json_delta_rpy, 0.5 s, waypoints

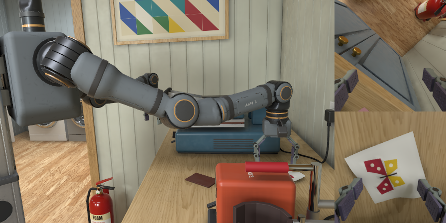R 624 -420 41, 1 0 -100, -66 75 0, 93. L 640 307 42, 0 0 -100, 0 100 0, 106. Camera -133 -893 400, 57 79 -21, 80 -59 -5

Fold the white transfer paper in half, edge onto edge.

{"right": {"position": {"x": -1.7, "y": -5.6, "z": -30.6}, "rotation": {"roll": 0.1, "pitch": 0.1, "yaw": -11.0}, "grip": 0.89}, "left": {"position": {"x": 0.1, "y": -0.1, "z": -0.1}, "rotation": {"roll": 0.0, "pitch": -0.1, "yaw": 0.0}}}
